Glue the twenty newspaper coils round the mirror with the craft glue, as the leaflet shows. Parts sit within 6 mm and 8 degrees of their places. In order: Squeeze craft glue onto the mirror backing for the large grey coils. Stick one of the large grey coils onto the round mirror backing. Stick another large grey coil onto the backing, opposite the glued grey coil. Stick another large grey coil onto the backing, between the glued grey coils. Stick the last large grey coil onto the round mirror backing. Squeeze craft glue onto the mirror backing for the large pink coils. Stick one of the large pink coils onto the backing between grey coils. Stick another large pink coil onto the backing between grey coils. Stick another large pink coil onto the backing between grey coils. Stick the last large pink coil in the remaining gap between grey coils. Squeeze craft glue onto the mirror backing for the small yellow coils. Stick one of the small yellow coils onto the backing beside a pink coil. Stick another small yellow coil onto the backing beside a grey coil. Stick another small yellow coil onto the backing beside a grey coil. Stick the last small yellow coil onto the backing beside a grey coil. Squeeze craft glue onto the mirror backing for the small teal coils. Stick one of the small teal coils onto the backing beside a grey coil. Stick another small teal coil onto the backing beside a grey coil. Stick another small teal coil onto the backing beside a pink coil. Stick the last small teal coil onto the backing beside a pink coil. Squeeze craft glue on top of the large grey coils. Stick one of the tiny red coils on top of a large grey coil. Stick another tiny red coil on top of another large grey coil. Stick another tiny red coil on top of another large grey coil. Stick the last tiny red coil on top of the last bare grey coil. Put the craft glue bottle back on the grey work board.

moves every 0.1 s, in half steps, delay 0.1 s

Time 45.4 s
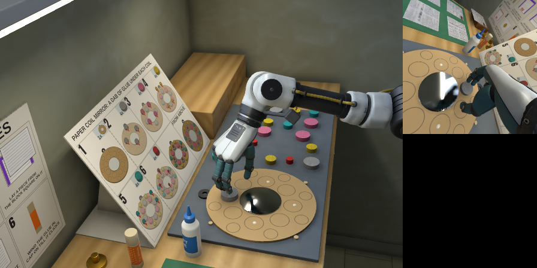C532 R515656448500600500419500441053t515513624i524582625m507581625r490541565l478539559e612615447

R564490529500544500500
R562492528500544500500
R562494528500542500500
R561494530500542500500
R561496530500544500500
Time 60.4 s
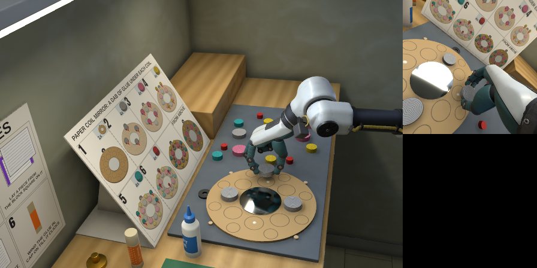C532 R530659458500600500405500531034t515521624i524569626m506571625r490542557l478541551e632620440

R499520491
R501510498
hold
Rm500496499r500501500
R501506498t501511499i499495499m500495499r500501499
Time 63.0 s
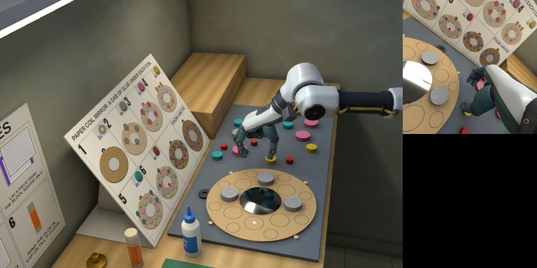C532 R525655477500600500405500532052t515514624i524581625m506581625r490540566l478539559e626610456

R475496606
R476500607502504501500
R481504600
R483510590
R486518572500502500500
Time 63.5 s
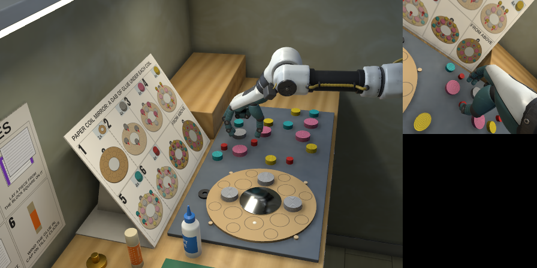C532 R520655500500600500406500534055t515512624i523581625m506582625r490540566l478539560e617605462

R490528550
R494532526
R498530510
R500520500
R501508496
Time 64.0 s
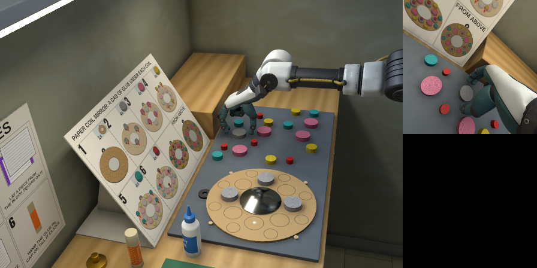C532 R517662512501600499406501535055t515512624i523581625m506582625r490540566l478539560e606603460

hold
hold
Rt500506500i500495500m500495500
hold
Ri500495500
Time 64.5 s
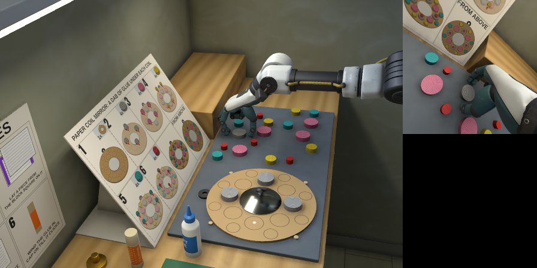C532 R517664512500600500406500535054t515513624i523581625m506582625r490540566l478539560e606604460

Rt500504500i500495500m500495500
Rm500495500
Rt500503500i500495500m500495500
Rt500503500i500495500m500495500
Rt500503500i500495500m500496500
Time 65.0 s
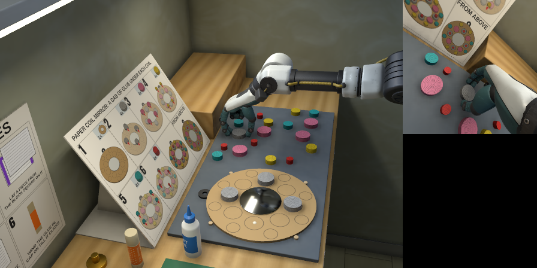C532 R517664512500600500406500535040t515520624i524577626m506573625r490540566l478539560e606604460

Rt500499500i500494500m500501500
Ri500494500m500501500
Ri500493500
R503500497500500500500i500492499
Ri500492499
Ri500492499
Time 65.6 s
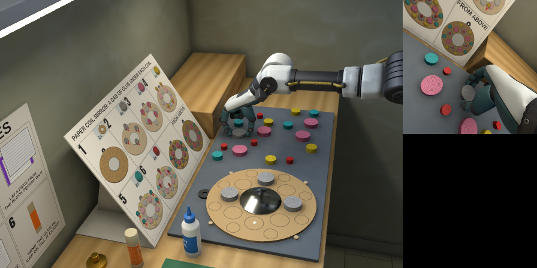C532 R517664512500600500406500535038t515519624i524571626m506573625r490540566l478539560e606604460

hold
R503496499t500502500i499497499m500499500
R503488499t501507499i499496499m500497499r500500499l501500499
R501476496t501512498i499495498m500495498r500500497l501500497
R499466485t501511499i499495499m500496499
